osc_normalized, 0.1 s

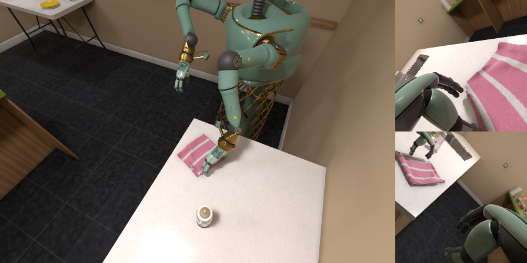R 383 30 133, 0 0 -100, 77 64 0, 36, tips 13 15 104, 18 64 105, 3 64 105. L 384 402 33, 1 0 -100, -90 -43 -1, 65, tips 12 0 104, 18 -78 106, 4 -77 106. Camera 539 676 714, -19 -54 -82, -94 33 0

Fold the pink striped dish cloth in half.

[0.000, 0.000, 0.000, 0.000, 0.000, 0.000, 0.09, 0.000, 0.000, 0.000, 0.000, 0.000, 0.000, 0.000, 0.000, 0.000, 0.001, -0.001, -0.018, 0.000, 0.000, -0.014, -0.60, 0.000, 0.000, 0.000, 0.000, 0.000, 0.000, 0.000, 0.000, 0.000]
